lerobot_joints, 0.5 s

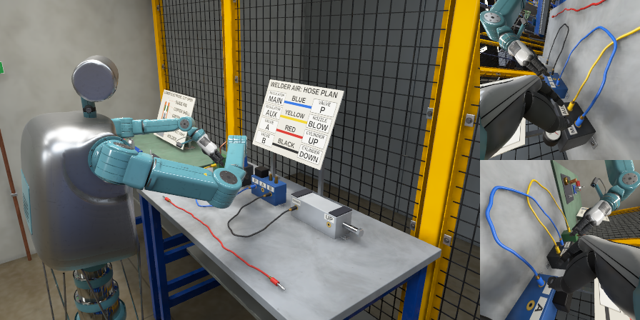R joints 72 20 -62 81 65 -55 -50, 619 -16 962, 55 0 -84, 0 100 0, 16, tips 15 25 124, 16 69 125, 6 43 74. L joints 76 43 -69 86 88 -48 -66, 618 166 961, 55 0 -84, -1 100 0, 16, tips 15 -25 125, 16 -69 125, 6 -43 74. Torso joints 301. Base. Camera -193 -1190 1534, 53 78 -34, 82 -57 -2
{"right_j1.pos": 71.9, "right_j2.pos": 20.2, "right_j3.pos": -62.3, "right_j4.pos": 80.9, "right_j5.pos": 65.1, "right_j6.pos": -54.7, "right_j7.pos": -50.2, "right_grip.pos": 17, "right_thumb_x.pos": 15.0, "right_thumb_y.pos": 24.9, "right_thumb_z.pos": 124.0, "right_index_x.pos": 15.6, "right_index_y.pos": 69.1, "right_index_z.pos": 125.2, "right_middle_x.pos": 6.1, "right_middle_y.pos": 43.4, "right_middle_z.pos": 74.4, "left_j1.pos": 75.6, "left_j2.pos": 43.0, "left_j3.pos": -69.1, "left_j4.pos": 86.1, "left_j5.pos": 88.0, "left_j6.pos": -48.0, "left_j7.pos": -66.3, "left_grip.pos": 17, "left_thumb_x.pos": 14.9, "left_thumb_y.pos": -24.8, "left_thumb_z.pos": 124.5, "left_index_x.pos": 15.6, "left_index_y.pos": -69.1, "left_index_z.pos": 125.4, "left_middle_x.pos": 6.4, "left_middle_y.pos": -43.4, "left_middle_z.pos": 74.1, "t1.pos": 300.8, "forward.pos": 0.0, "left.pos": 0.0, "turn_left.pos": 0.0}

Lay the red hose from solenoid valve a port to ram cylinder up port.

{"right_j1.pos": 71.9, "right_j2.pos": 20.3, "right_j3.pos": -62.3, "right_j4.pos": 80.9, "right_j5.pos": 65.1, "right_j6.pos": -54.7, "right_j7.pos": -50.3, "right_grip.pos": 17, "right_thumb_x.pos": 15.1, "right_thumb_y.pos": 24.7, "right_thumb_z.pos": 124.0, "right_index_x.pos": 15.5, "right_index_y.pos": 69.2, "right_index_z.pos": 125.2, "right_middle_x.pos": 5.7, "right_middle_y.pos": 43.4, "right_middle_z.pos": 73.8, "left_j1.pos": 75.7, "left_j2.pos": 43.0, "left_j3.pos": -69.2, "left_j4.pos": 86.2, "left_j5.pos": 87.9, "left_j6.pos": -48.0, "left_j7.pos": -66.2, "left_grip.pos": 18, "left_thumb_x.pos": 15.1, "left_thumb_y.pos": -24.6, "left_thumb_z.pos": 124.6, "left_index_x.pos": 15.5, "left_index_y.pos": -69.4, "left_index_z.pos": 125.4, "left_middle_x.pos": 6.4, "left_middle_y.pos": -43.3, "left_middle_z.pos": 74.1, "t1.pos": 300.8, "forward.pos": -50.5, "left.pos": -51.4, "turn_left.pos": 0.0}
